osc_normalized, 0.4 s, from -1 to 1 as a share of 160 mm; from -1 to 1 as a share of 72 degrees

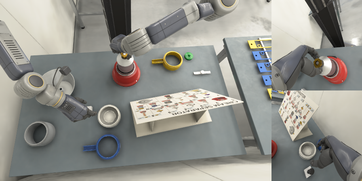R 464 -300 172, -13 24 -96, 90 44 -1, 34, tips 15 13 125, 15 81 126, 6 43 74, -10 40 66, -22 39 60. L 280 -75 215, 0 0 -100, 95 32 0, 37, tips 15 -20 125, 24 -71 125, 7 -73 125, -10 -43 56, -22 -42 51. Base. Camera 655 -171 791, -30 13 -94, 34 94 2

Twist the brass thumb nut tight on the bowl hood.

[0.000, 0.000, 0.000, 0.000, 0.000, 0.000, 0.29, 0.000, 0.000, 0.000, 0.000, 0.000, 0.000, 0.000, 0.000, 0.000, 0.000, 0.000, 0.000, 0.000, 0.000, 0.000, 0.000, -0.008, -0.007, 0.004, -0.002, 0.629, 0.28, 0.003, -0.011, -0.005, 0.000, 0.000, 0.000, 0.000, 0.000, 0.000, 0.000, 0.000, 0.000, 0.000, 0.000, 0.000, 0.000, 0.000, 0.000]
